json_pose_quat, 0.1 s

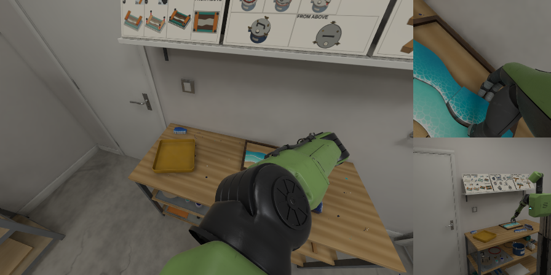R -35 -745 886, -6 13 -99, 46 -88 -14, 51, tips 15 14 124, 23 79 126, 6 80 125, -10 40 66. Base. Head -57 46. Camera 93 -68 1595, 38 -59 -72, -84 -54 0
{"arm": {"position": [-0.035, -0.745, 0.886], "rotation": [0.070, -0.969, -0.236, 0.012], "gripper": 0.051, "thumb": [0.015, 0.014, 0.124], "index": [0.023, 0.079, 0.126], "middle": [0.006, 0.080, 0.125], "ring": [-0.010, 0.040, 0.066]}, "base": [0.000, 0.000, 0.000], "head": [-1.000, 0.801]}

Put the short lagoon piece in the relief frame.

{"arm": {"position": [-0.036, -0.742, 0.886], "rotation": [0.081, -0.968, -0.235, 0.015], "thumb": [0.015, 0.013, 0.124]}}
